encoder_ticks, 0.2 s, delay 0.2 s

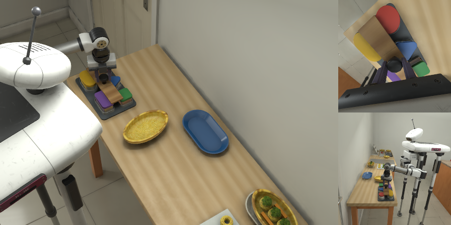R joints -100 92 79 122 82 98 99, 552 253 94, 0 0 -100, 85 -53 0, 38. Torso joints 601. Base. Camera -113 -763 1418, 45 42 -79, 73 -69 5
909,3095,2946,3439,2983,3167,3179,38,601,0,0,2048

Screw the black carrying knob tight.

912,3080,2942,3437,2994,3180,3486,0,601,0,0,2048
